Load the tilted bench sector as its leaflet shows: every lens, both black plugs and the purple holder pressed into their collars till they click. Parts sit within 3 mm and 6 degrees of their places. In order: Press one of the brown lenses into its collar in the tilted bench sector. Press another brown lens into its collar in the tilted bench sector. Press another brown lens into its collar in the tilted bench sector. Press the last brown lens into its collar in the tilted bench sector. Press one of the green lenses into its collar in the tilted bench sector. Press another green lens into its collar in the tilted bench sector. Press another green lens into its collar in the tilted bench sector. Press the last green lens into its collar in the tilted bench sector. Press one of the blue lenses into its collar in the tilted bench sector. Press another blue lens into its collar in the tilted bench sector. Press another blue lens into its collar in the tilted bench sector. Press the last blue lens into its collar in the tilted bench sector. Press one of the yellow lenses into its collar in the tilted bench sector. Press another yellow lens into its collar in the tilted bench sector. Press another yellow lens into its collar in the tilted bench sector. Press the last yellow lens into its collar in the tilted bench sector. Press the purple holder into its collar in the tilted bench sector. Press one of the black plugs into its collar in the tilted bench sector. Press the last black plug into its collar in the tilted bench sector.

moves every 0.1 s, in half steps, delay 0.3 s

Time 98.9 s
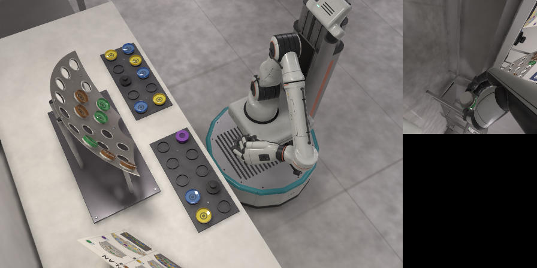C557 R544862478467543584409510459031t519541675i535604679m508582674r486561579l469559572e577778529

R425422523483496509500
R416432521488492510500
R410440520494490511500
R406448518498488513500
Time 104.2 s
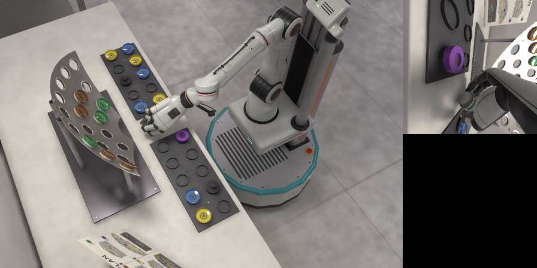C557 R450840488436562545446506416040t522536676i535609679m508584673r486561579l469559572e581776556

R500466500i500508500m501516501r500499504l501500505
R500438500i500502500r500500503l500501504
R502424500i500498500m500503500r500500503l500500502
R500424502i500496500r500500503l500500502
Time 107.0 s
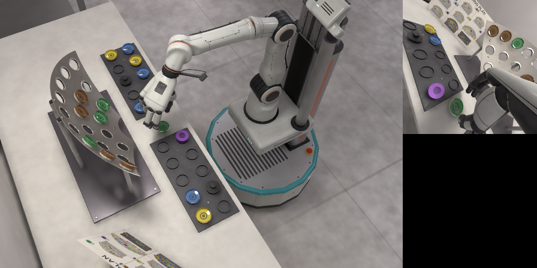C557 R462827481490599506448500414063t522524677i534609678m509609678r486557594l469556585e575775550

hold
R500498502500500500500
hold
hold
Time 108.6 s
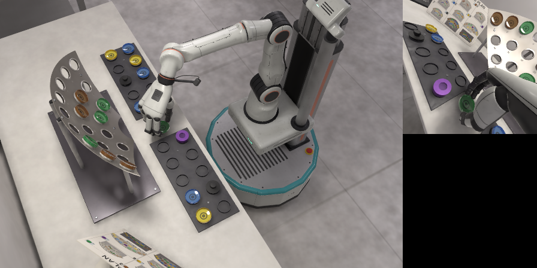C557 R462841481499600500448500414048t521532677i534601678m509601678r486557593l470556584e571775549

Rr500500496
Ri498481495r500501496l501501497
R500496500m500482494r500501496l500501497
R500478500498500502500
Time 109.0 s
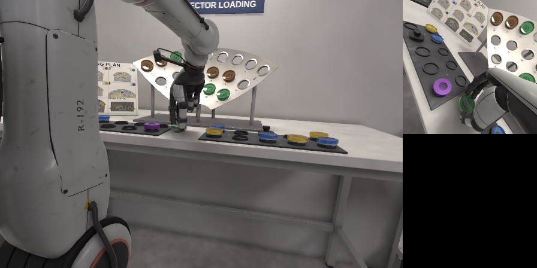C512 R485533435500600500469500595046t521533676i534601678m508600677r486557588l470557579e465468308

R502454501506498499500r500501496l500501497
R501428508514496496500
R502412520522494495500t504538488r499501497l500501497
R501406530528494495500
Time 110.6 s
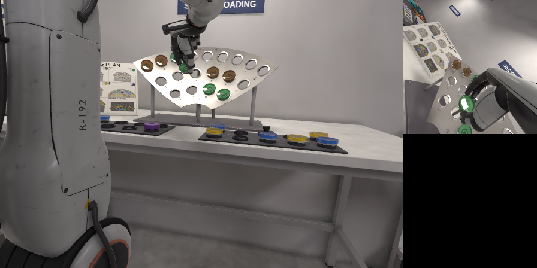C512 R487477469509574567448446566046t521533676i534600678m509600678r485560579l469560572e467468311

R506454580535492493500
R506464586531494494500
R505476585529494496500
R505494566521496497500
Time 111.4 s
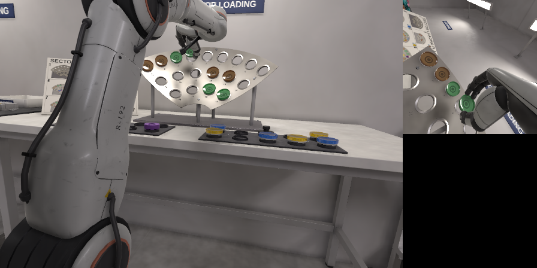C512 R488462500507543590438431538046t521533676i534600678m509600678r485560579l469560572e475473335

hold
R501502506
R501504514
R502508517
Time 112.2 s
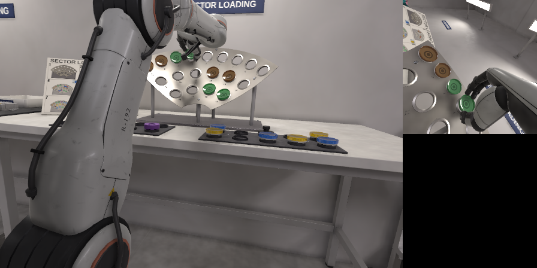C512 R489464506506541591438430536046t521533676i534600678m509600678r485560579l469560572e476476341

R501504508t505538488r500501500
hold
hold
R502500501t502520496i499490498m500491497
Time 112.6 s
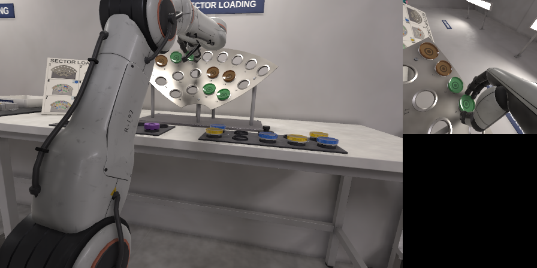C512 R489465508506541591438430536046t521533676i534600678m509600677r485560579l469560572e477477343

R500500500t499500500i500499500m500499500r500499500
Rt500499500i500501500m500501500
R500500500t500499500i500502500m500502500
Rt500499500i500502500m500502500
Rt500498500i500502500m500502500
Rt500497500i500503500m500504500
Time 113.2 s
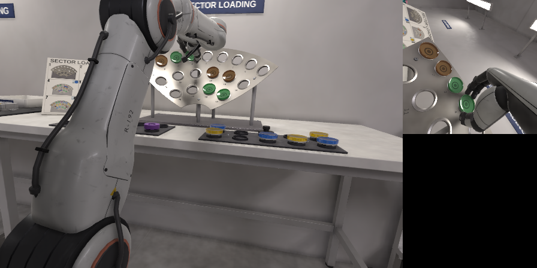C512 R489465508506541591438430536050t521530677i534602678m509601678r486560580l469559572e477477343

R499496494t500496500m500503500
R498490477498500499500t500491500i500505500m500505500r500499506l501498505
R492484460496500499500t500494500i499503500m500503500r500499505l500498504
R473484439489500501500t500498500i499502500r500498510l501497508
R452494429480498502500l500499505
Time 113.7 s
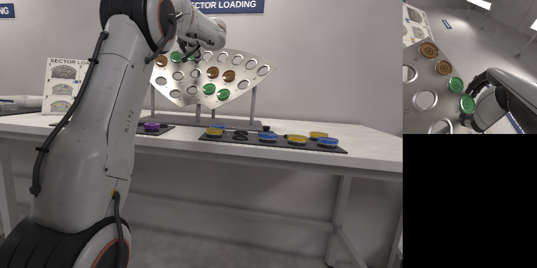C512 R489465508506541591438430536058t521527677i534606678m509606678r486560580l469559572e477476341

R435506431476498501500r500499506l500500504
R426520439473500501500t500501500r500500503l500500502
R421528448470500501500r500500503l501500502
R420532452467498502500l501500502
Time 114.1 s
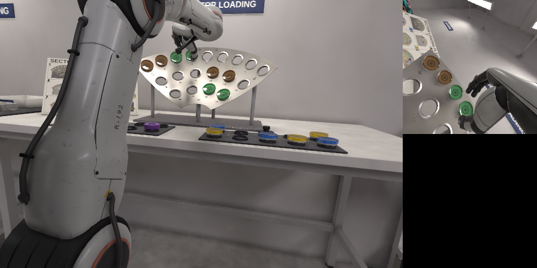C512 R481464495506550587438434542064t521523677i533608678m509609678r486557591l469556581e471471328

R419536456465498502500l501500502
R418538461465498502500l500499501
R419540463465498502500l500499501
R420544465465498502500
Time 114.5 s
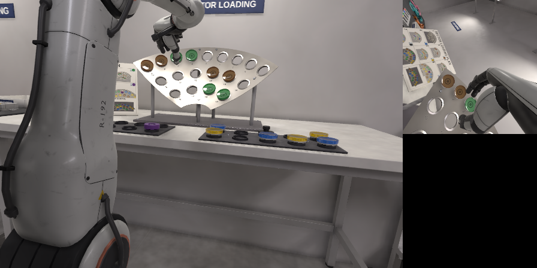C512 R466470484505565576439442554064t521524677i533608678m509609678r486557594l470556583e468469321

R422548469465498502500
R422548472466498503500
R424550473466498503500
R422554474466498503500
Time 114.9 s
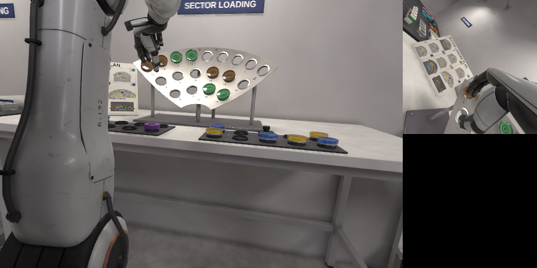C512 R448481475504582557439457566064t521524677i533608678m509609678r486557594l469555584e465469320

R423558477467498502500
R425560477469498503500
R430564478472498503500
R433568481473498501500
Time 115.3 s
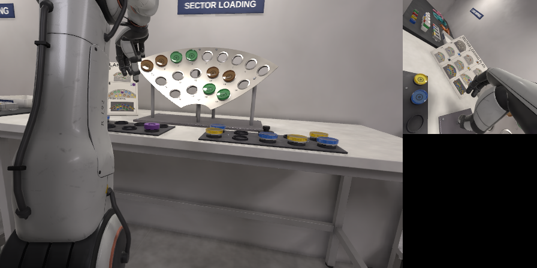C512 R428495468502595531439476576064t521524677i533608678m509609678r486557594l469555585e462470328

R440570484475498502500
R451570488479498503500
R471560491486500501500
R487542494493500502500
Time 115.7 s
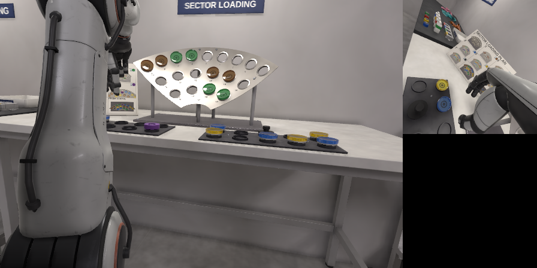C512 R413510463501599511438493578064t521524677i533608678m509609678r486557594l469555585e458473336

R497520497
R501504498
hold
R503498497500500500500
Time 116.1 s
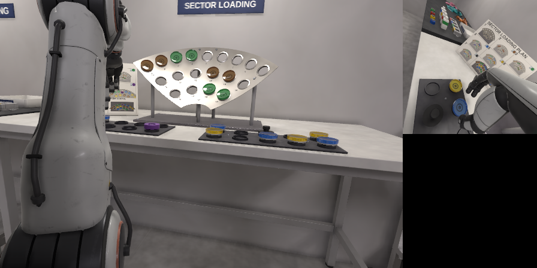C512 R407522461501600501438500579064t521524677i533608678m509609678r486557594l469555585e456474338

R503500497
R501510498
R500522497t500503500i500497500m500497500
R500530497t500505500i500495500m500495500
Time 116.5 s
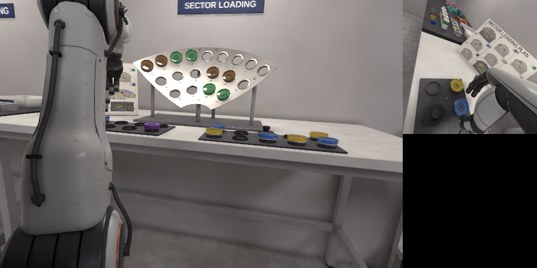C512 R407523461500600501438499579064t521524677i533608678m509609678r486557594l469555585e456474338

R501530496t500505500m500495500
R503524497t500505500i500495500m500495500
R503516497t500504500i500495500m500495500
R503508497t500504500i500495500m500495500
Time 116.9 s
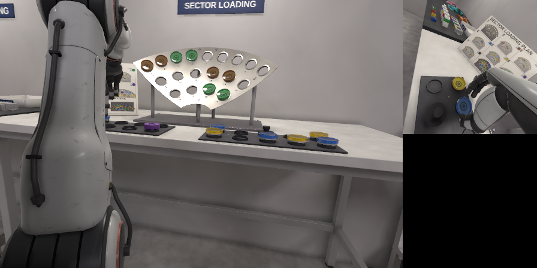C512 R406529461500600501438500578055t521528677i533604678m509604678r486557594l469555585e456474337

Rt500505499i500498499m500498499r500500499
Rt501521495i499492498m500492497r500500496l501501497
Rt503534491i498485497m500486495l501501496
Rt503537489i498482496m499483494r500500496
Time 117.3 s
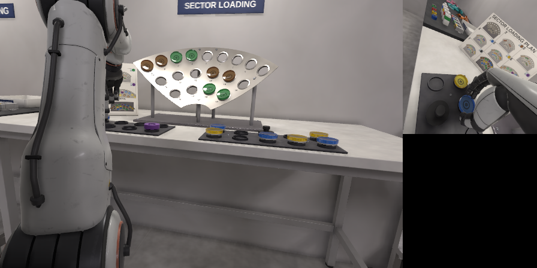C512 R406532461500600501438499578049t521530677i534600678m509600678r486557594l469555585e456474337

Rt504537489i498480495m499481494r500500496l501501496
R501498498r500500496
Rt504537489r500501496l501501497
R501494498r500501496l500501497
R504476498503500500500
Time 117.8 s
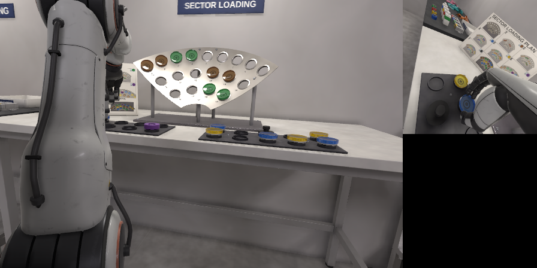C512 R406532461500600501438499578046t521533676i534600678m508600677r486557588l470557579e457474337

R511456496506500499500r499501496l500501497
R529436496512500502500
R552428497519502503500r499501497l500501497
R572432498524502502500
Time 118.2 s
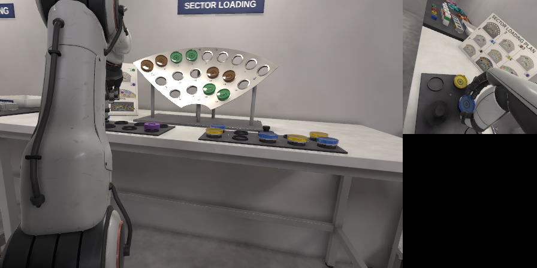C512 R407530461500600501438499578046t521533676i534600678m508600677r486558584l470558576e457474337

R581442500527502502500r500502498
R587450502529502503500
R591454503530502502500
R594460503530502502500
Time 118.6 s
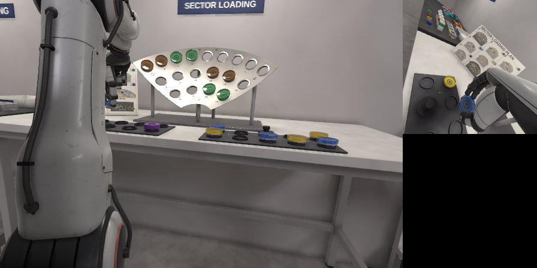C512 R419515461499598517439486578046t521533676i534599678m508600677r486559580l469559572e462470325

R596464504531502503500
R597468505531504503500
R597474508530504502500
R596480512530502502500
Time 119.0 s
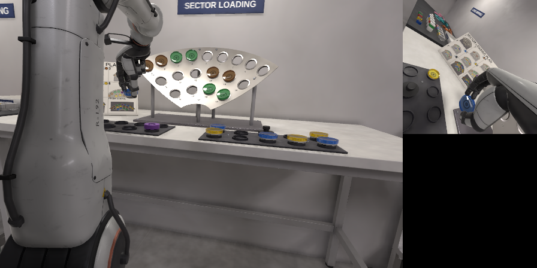C512 R436506463497593537440469574046t521533676i534599678m508600677r486560579l469559572e464468316

R595484517527502502500
R590494523523502501500
R581504531521502499500
R554516532514502502500
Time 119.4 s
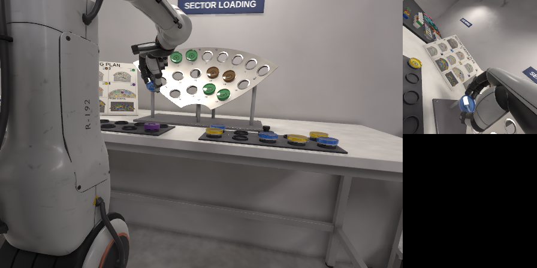C512 R458499467496581558442451565046t521533676i534599678m508600677r486560579l469559572e465468309

R525520526507502501500
R507514516
hold
hold
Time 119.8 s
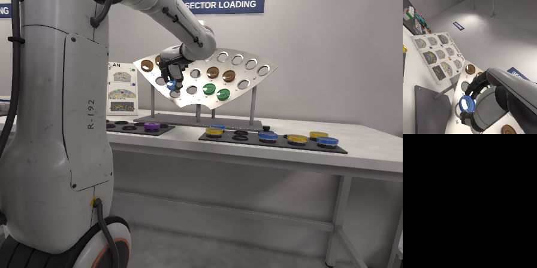C512 R475500474495571570444440557046t521533676i534599678m508600677r486560579l469559572e468468316

hold
hold
R500498497
hold
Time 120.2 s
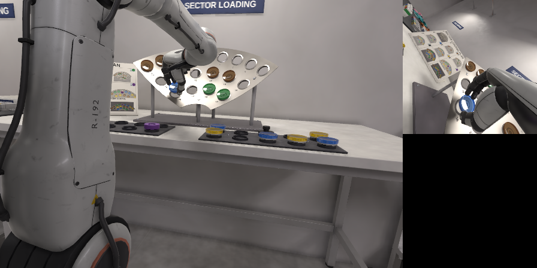C512 R475501476496571570444440557046t521533676i534599678m508600677r486560579l469559572e468468316

R500498497
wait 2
R499504504
R499510510
R500514513
R500512513
R499510510
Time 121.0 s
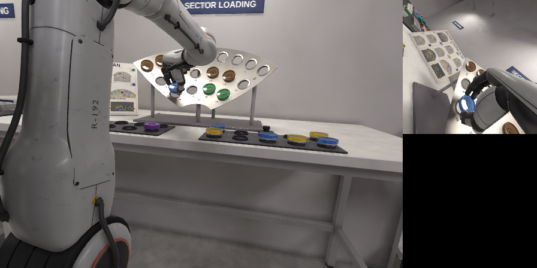C512 R475501476496571570444440557046t521533676i534599678m508600677r486560579l469559572e468468317

R501508508
R501506508
R499506507
hold
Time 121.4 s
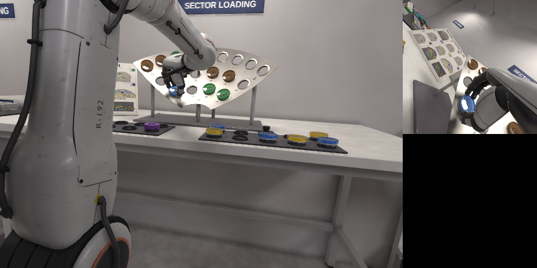C512 R475505479496571570444440557046t521533676i534599678m508600677r486560579l469559572e469469320

hold
R500502500t503529493i498485497m500487496
R500500497t501510498i499495499m500495499
Rt500499500i500501500m500501500
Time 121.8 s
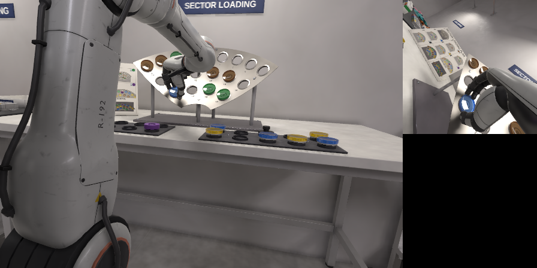C512 R475506481496571570444440557046t521532676i534599678m508599677r486560579l469559572e469469321

Rt500499500i500501500
Rt500499500i500502500m500501500
Rt500498500i500502500m500502500
Rt500496500i500503500m500504500
R501496496t501496500
R504484483497500500500t501492500i500505500m500505500r500500504l501498505
R508470465494502501500t501495500r500498505l500498505
R528468445486504501500t500498500i500503500r500497510l501497508
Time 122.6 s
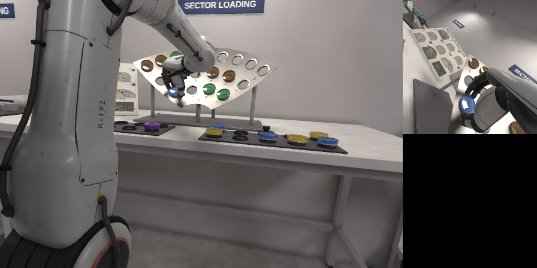C512 R475506480496571570444440557056t521528676i534604678m508605678r486560579l469559572e469469320

R548478433476506501500m501501500r500499506l500499505
R562490432469508500500r500500505l500500504
R567502436465508502500r500500503l500500502
R566514443463508503500r500500503l501500502
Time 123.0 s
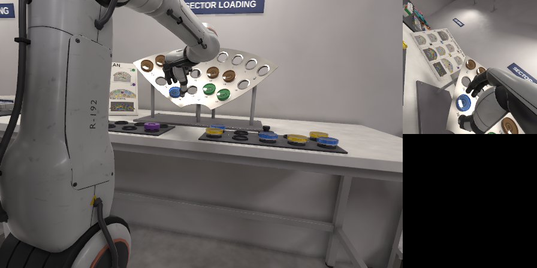C512 R479501471497576565445445563064t522523676i534608678m508608678r486557588l469556579e468468315

R565518447463508501500r500500503l501500502
R565522450463508501500r500499502l501500502
R567526451463510501500
R568532453463510501500l500499501
